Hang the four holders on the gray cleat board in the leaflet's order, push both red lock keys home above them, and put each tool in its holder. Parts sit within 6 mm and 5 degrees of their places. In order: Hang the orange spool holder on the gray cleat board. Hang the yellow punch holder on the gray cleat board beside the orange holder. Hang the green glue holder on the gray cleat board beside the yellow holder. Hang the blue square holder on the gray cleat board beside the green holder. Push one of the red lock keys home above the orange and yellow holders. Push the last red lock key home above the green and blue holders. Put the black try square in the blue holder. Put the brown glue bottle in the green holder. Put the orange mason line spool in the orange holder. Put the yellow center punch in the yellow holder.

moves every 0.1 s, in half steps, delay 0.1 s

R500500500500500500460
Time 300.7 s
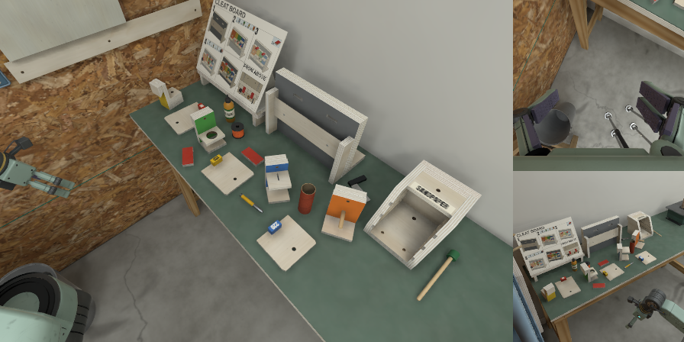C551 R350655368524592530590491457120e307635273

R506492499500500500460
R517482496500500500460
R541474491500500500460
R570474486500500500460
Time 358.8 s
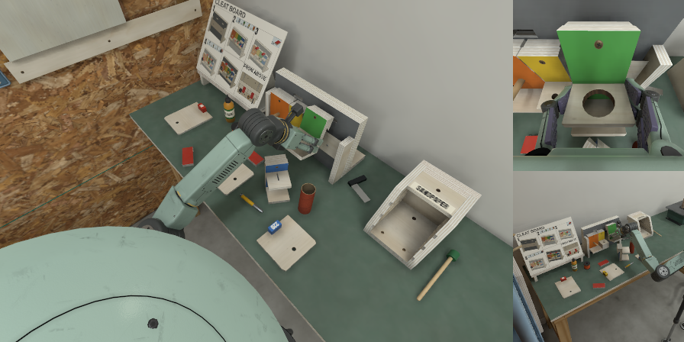C551 R532650406558565549565500424079e435655325

R515504512
R513508510
R513508510
R513508510
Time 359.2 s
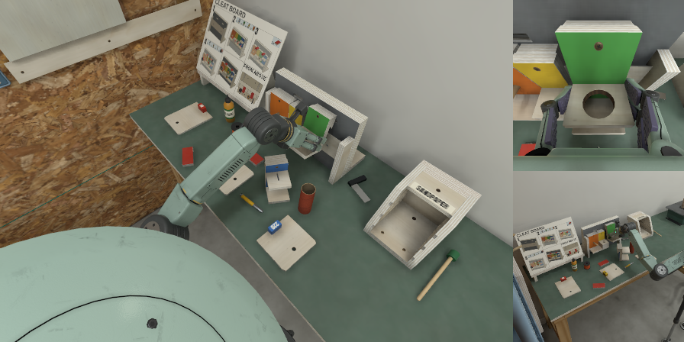C551 R535651408558564550565500424080e437655327

R511508509
R511506509
hold
R504500502
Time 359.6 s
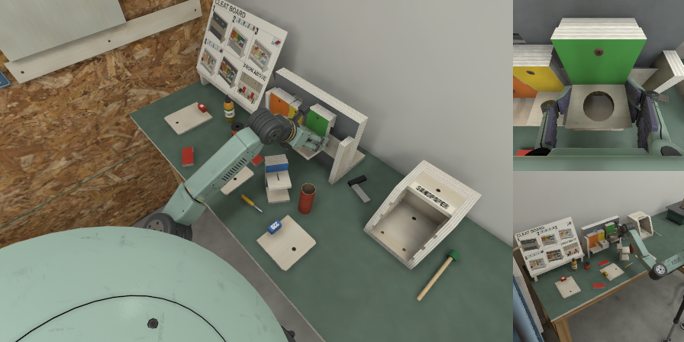C551 R537653410558564550565500424080e439655328

hold
hold
R502510500500500498500
R502520500502500498500
R500526498502500498500
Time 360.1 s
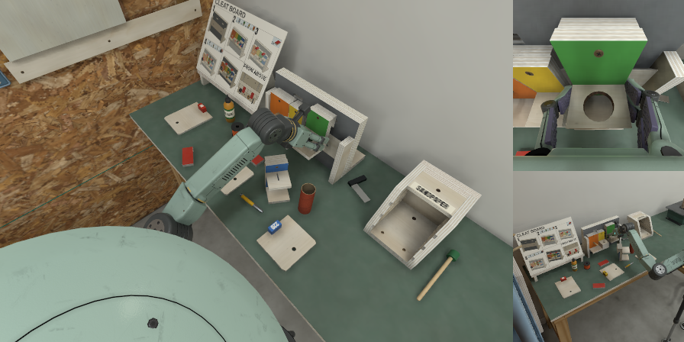C551 R537654410559564550565500424079e439656329

R500526498502500498500
R500520500
R502518502
R502514502
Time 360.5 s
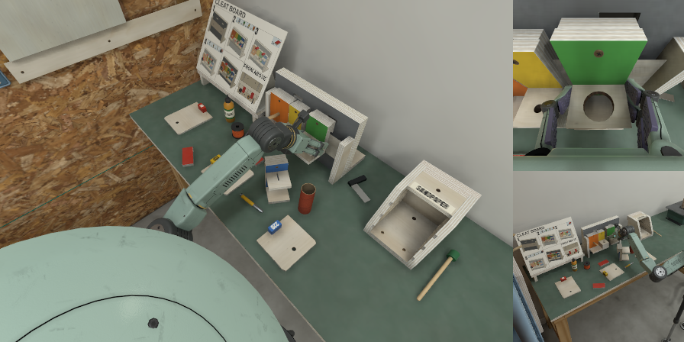C551 R537659410559563551565500424079e438660327

R502510500500500498500
R502506500
hold
hold
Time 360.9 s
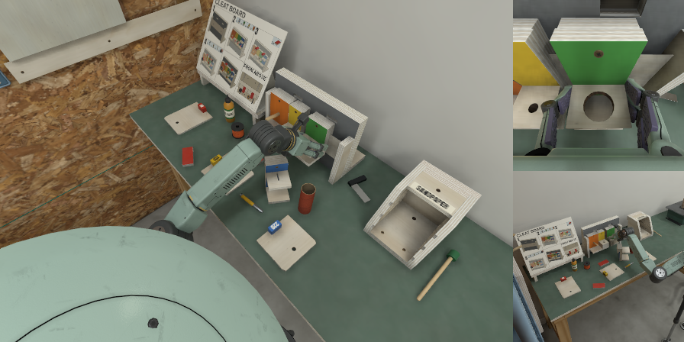C551 R538661410560562551565500424079e438662327

R500500500500500500514
R500500500500500500507
hold
hold
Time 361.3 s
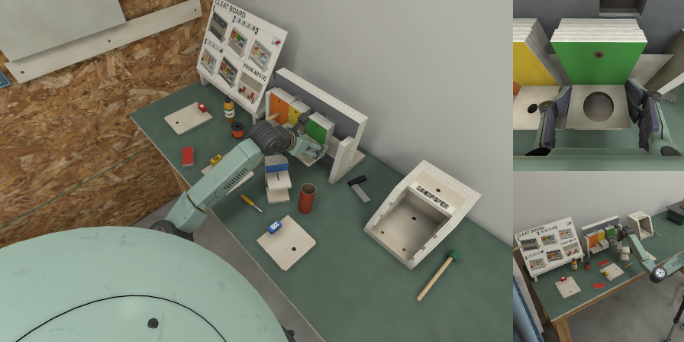C551 R538661410560562551565500424086e438662327

R498498500
R489490493
R480478483
R469464470
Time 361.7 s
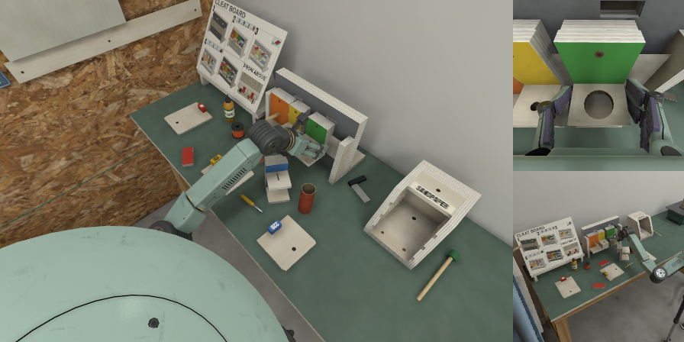C551 R536660409560562551565500424087e438662326

R466456462500500502460
R479454459500500502460
R502462464498500502460
R522468468498500502460
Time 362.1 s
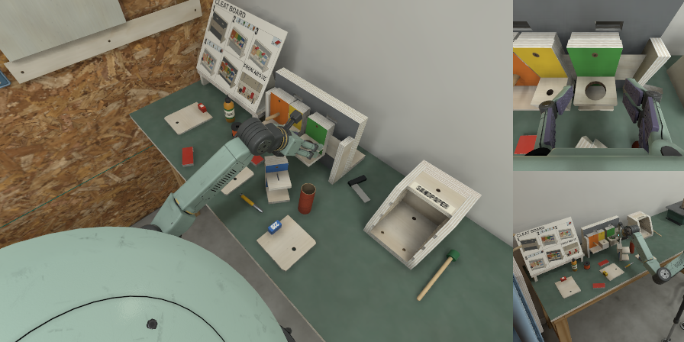C551 R531651402559562551565501424080e433658322

R532472472498500502460
R534476472498500502460
R535476474498500502460
R540482485498500500462
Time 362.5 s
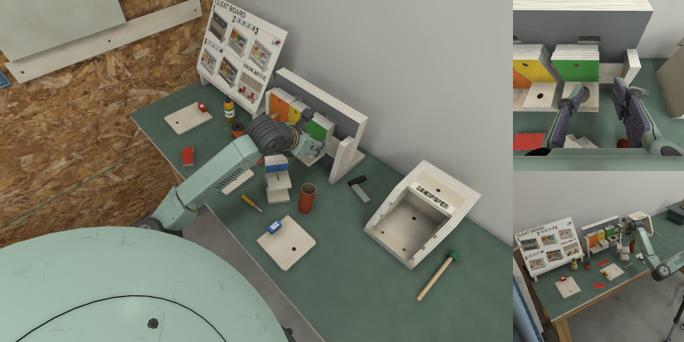C551 R537646396558564550565500424045e434653325

R542490499
R542502515
R539508527
R533510530
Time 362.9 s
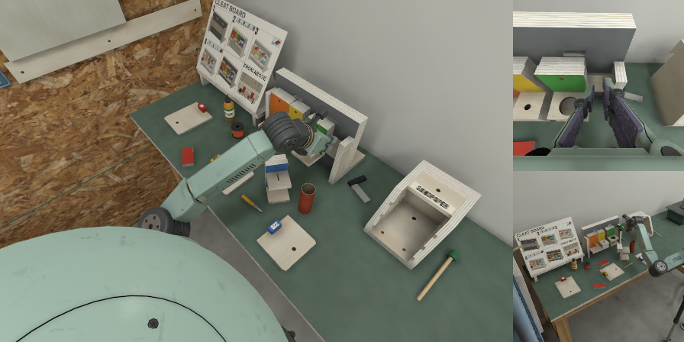C551 R546644396558564549565499424011e439649329

R523510529
R505506525
R491502521
R484500518
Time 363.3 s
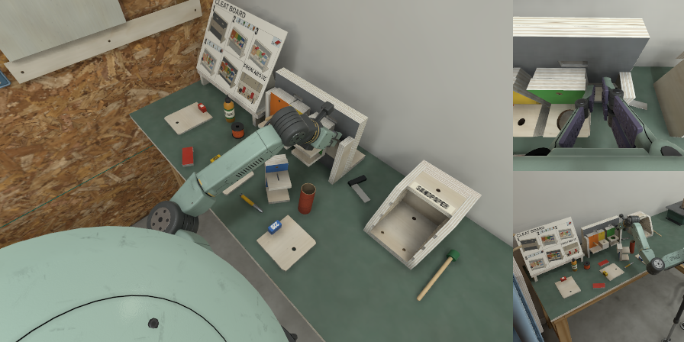C551 R550646402558565549565499424011e444648333

R481500520
R484500516
R486498512
R486492500
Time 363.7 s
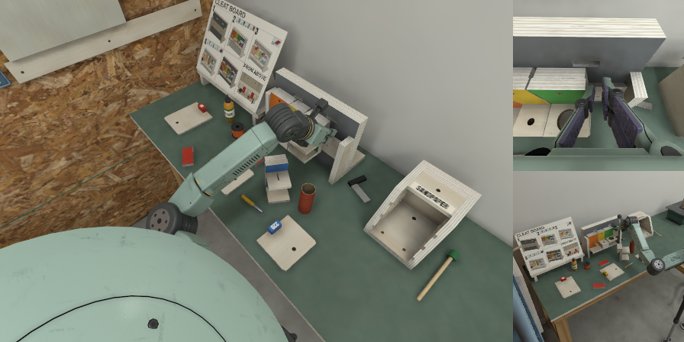C551 R546646405559564549565500424011e443649332

R482484484
R471470470
R464460461500500502540
R461456457498496502540
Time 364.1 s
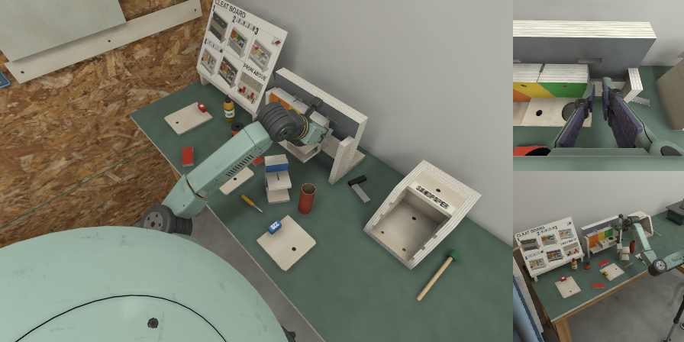C551 R542642401558564550565500424012e440648330

R457458454492490503540
R457470454485478506540
R457482454477468509540
R459498455471460511540
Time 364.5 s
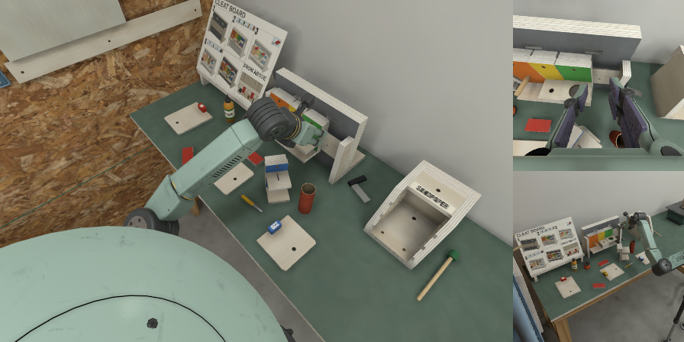C551 R533634392551569551573497432040e434641325

R461508459468454512540
R460518463466452514540
R460524467466452514536
R457528469466450514500
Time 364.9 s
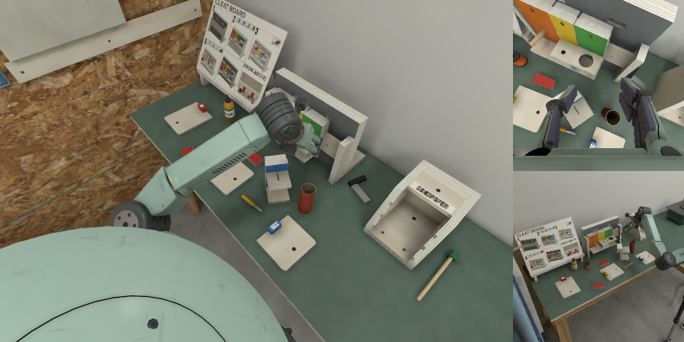C551 R524636384528584547591491460075e434628322

R459530471466452514500
R463532473470456512500
R466536478472462511500
R470538482477468509500
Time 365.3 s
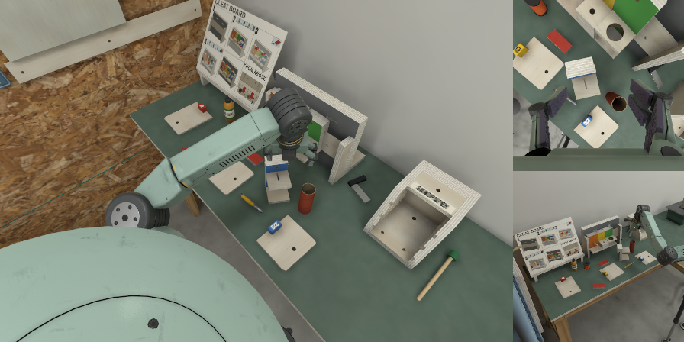C551 R516643378507594533600495495098e436619321

R477536487483476508500
R483530492487482505500
R489522495492488503500
R492512497
